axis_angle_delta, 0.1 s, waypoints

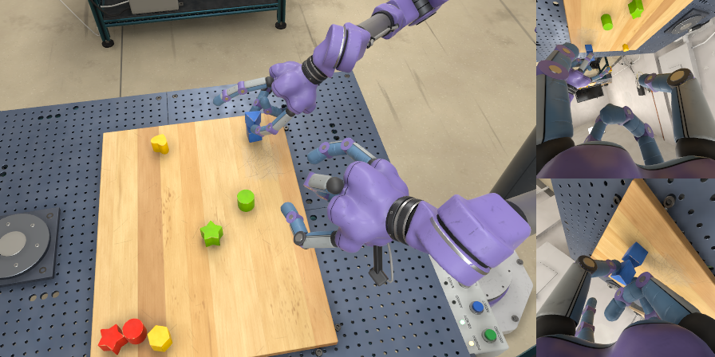R 593 -514 90, 54 -40 -74, 58 82 -2, 31, tips 0 -25 179, -26 0 113, 0 25 178, -109 0 179. L 756 -198 307, 6 -88 -47, 86 28 -42, 70, tips 0 45 178, 110 0 179, 0 -44 179, 26 0 114. Camera 1074 81 899, -39 -44 -81, -75 66 0

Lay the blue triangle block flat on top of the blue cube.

right position: -0.1 0.0 -0.9; rotation: 0.14 -0.60 0.79 0.5; gripper: 1.6; thumb: 0.0 0.5 -0.2; index: 0.0 0.0 0.1; middle: 0.0 -0.7 -0.3; ring: 0.0 0.0 0.0
left position: 0.1 0.0 0.0; rotation: -0.03 0.90 0.43 0.6; gripper: 7.0; thumb: 0.0 0.0 0.0; middle: 0.0 0.0 0.0; ring: 0.0 0.0 0.1
